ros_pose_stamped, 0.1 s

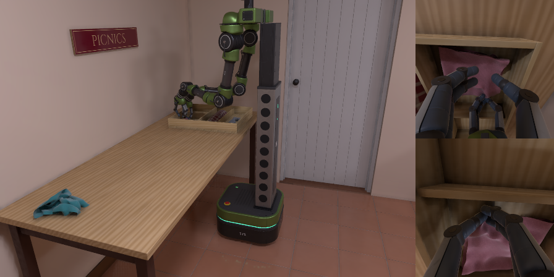R 547 -85 29, -2 0 -100, -99 -17 2, 0, tips 0 -4 146, 12 2 147, -12 8 147. L 537 49 90, 0 -9 -100, 100 -5 1, 22, tips 0 20 145, 12 -19 146, -12 -19 147. Base. Camera -500 2111 726, 35 -87 -34, -93 -36 -3
right_pose: {position: {x: 0.5472, y: -0.0853, z: 0.0288}, orientation: {x: 0.764, y: -0.646, z: -0.009, w: 0.005}}
right_gripper: {position: 0.0000}
right_thumb: {thumb_x: 0.0000, thumb_y: -0.0037, thumb_z: 0.1459}
right_index: {index_x: 0.0115, index_y: 0.0017, index_z: 0.1471}
right_middle: {middle_x: -0.0115, middle_y: 0.0079, middle_z: 0.1467}
left_pose: {position: {x: 0.5374, y: 0.0494, z: 0.0903}, orientation: {x: 0.723, y: 0.689, z: -0.030, w: 0.032}}
left_gripper: {position: 0.0222}
left_thumb: {thumb_x: 0.0000, thumb_y: 0.0204, thumb_z: 0.1453}
left_index: {index_x: 0.0115, index_y: -0.0188, index_z: 0.1463}
left_middle: {middle_x: -0.0115, middle_y: -0.0190, middle_z: 0.1466}
base: {forward: 0.0000, left: 0.0000, turn_left: 0.000}

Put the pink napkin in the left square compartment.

right_pose: {position: {x: 0.5450, y: -0.0840, z: 0.0325}, orientation: {x: 0.759, y: -0.651, z: -0.006, w: 0.004}}
right_gripper: {position: 0.0005}
right_thumb: {thumb_x: 0.0000, thumb_y: 0.0091, thumb_z: 0.1395}
right_index: {index_x: 0.0115, index_y: -0.0085, index_z: 0.1424}
right_middle: {middle_x: -0.0115, middle_y: -0.0019, middle_z: 0.1431}
left_pose: {position: {x: 0.5373, y: 0.0494, z: 0.0903}, orientation: {x: 0.723, y: 0.689, z: -0.030, w: 0.032}}
left_gripper: {position: 0.0223}
left_thumb: {thumb_x: 0.0000, thumb_y: 0.0205, thumb_z: 0.1453}
left_index: {index_x: 0.0115, index_y: -0.0189, index_z: 0.1462}
left_middle: {middle_x: -0.0115, middle_y: -0.0192, middle_z: 0.1465}
